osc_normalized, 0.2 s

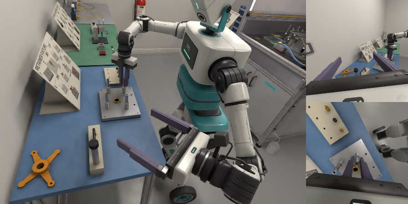R 431 -119 101, 0 0 -100, -86 51 0, 22. L 396 435 344, 73 -68 -7, -68 -73 2, 128. Base. Camera 446 761 709, -17 -75 -64, -99 13 11

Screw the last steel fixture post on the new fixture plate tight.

[0.000, 0.000, 0.000, 0.000, 0.000, -0.022, 0.99, 0.000, 0.000, 0.000, 0.000, 0.000, 0.000, -1.00, 0.000, 0.000, 0.000]
